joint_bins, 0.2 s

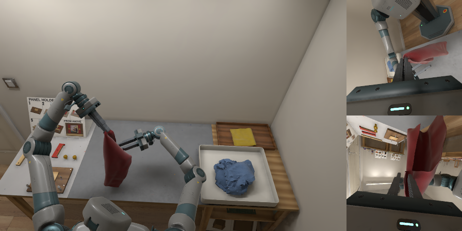R joints 68 18 -56 77 -42 70 -67, 594 111 280, -42 90 -11, -90 -43 0, 26. L joints 103 32 -58 75 -43 108 -121, 549 128 490, -35 -61 -71, 6 74 -67, 3. Torso joints 637. Base. Camera -195 -236 1349, 71 3 -70, 5 -100 2

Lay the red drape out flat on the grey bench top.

128 127 128 129 127 126 129 51 128 128 128 128 128 128 128 10 128 128 128 128
